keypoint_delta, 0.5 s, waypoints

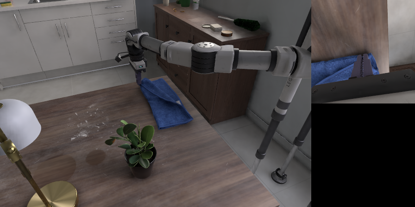R -102 525 898, 0 100 0, -38 0 93, 3. Camera 1321, -2 60 80, 100 3 0

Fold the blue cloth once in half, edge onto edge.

R502495501500501504503501496
